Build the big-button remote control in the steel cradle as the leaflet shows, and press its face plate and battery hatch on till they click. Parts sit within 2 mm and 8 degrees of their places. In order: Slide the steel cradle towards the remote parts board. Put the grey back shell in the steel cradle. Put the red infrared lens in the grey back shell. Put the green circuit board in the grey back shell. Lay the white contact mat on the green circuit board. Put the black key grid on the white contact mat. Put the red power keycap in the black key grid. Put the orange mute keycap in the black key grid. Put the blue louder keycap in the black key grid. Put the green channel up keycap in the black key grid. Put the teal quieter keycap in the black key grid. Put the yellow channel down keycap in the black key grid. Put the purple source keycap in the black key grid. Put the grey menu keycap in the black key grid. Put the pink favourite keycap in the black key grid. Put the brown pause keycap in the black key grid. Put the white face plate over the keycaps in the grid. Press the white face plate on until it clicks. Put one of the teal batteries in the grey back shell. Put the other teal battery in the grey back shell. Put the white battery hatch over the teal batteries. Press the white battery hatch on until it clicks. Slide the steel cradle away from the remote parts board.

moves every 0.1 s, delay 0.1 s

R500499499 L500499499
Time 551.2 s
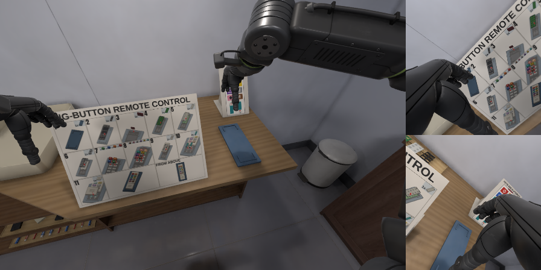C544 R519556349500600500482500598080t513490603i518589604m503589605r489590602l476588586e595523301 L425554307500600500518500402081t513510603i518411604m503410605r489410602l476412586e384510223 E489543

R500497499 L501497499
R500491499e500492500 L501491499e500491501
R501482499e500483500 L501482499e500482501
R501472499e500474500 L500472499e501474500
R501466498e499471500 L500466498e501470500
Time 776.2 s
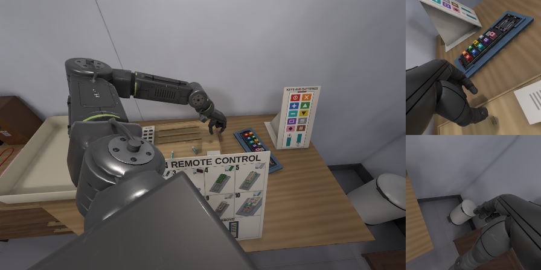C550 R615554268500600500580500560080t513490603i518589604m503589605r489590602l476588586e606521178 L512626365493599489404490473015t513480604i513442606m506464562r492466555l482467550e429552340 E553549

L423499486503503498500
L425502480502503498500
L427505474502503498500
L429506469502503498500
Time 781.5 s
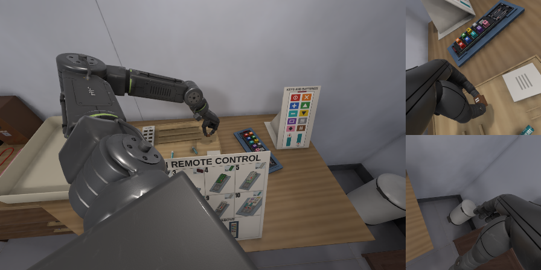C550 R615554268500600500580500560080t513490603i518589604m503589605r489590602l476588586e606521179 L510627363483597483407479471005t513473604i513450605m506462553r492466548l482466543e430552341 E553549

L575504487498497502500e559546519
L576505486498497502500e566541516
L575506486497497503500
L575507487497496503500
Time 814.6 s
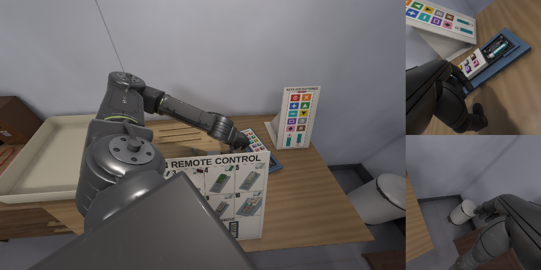C550 R615554268500600500580500560080t513490603i518589604m503589605r489590602l476588586e605521178 L534635346499600502411500454011t514478591i515444592m505464562r492466555l482467550e446565347 E553549

L423508514
L424507514499498500500
L426507514
L430508513499499500500
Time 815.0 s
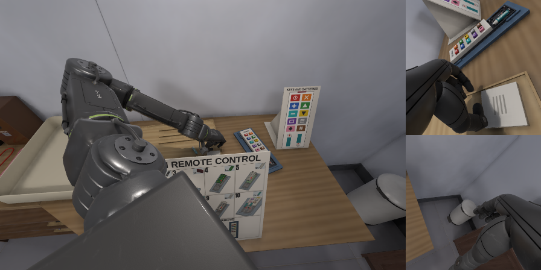C550 R615554268500600500580500560080t513490603i518589604m503589605r489590602l476588586e606521179 L508637352500600501412501452011t514478591i515444592m505464562r492466555l482467550e426550338 E553549

L444510510499499500500
L459511507
L477509503
L488506501
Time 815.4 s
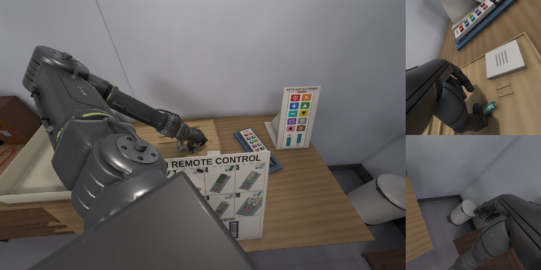C550 R615554268500600500580500560080t513490603i518589604m503589605r489590602l476588586e606521179 L494640355500600500413500451011t514478591i515444592m505464562r492466555l482467550e421545333 E553549

hold
hold
hold
hold
L500506499
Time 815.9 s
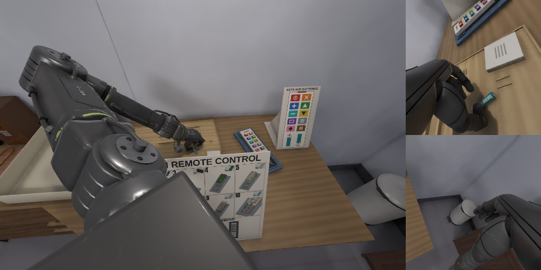C550 R615554268500600500580500560080t513490603i518589604m503589605r489590602l476588586e606521179 L492641355500600500413500451011t514478591i515444592m505464562r492466555l482467550e420544333 E553549

L499512500500501500500
L499517500
L499516500
L500512499
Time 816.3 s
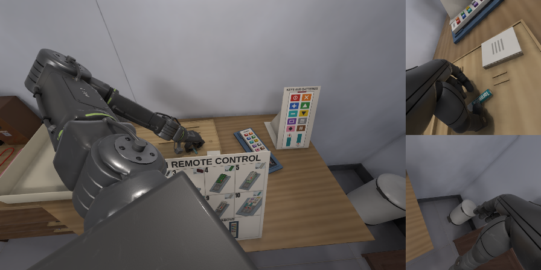C550 R615554268500600500580500560080t513490603i518589604m503589605r489590602l476588586e606521179 L492645355500600500412500452011t514478591i515444592m505464562r492466555l482467550e421546333 E553549

hold
hold
hold
Lt500500499
Lt500499499i500502500
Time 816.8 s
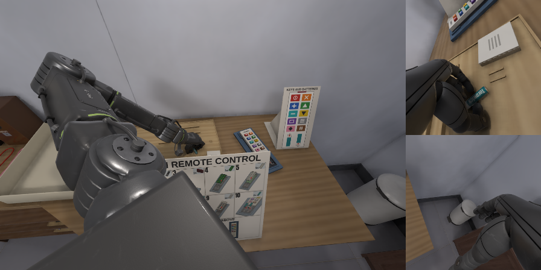C550 R615554268500600500580500560080t513490603i518589604m503589605r489590602l476588586e606521179 L492647355500600500412500452011t514477590i515444591m505464562r492466555l482467550e422548334 E553549

Lt500497500i500505501
Lt500496500
Li500504500
Lt500497500i500505500
Li500505500
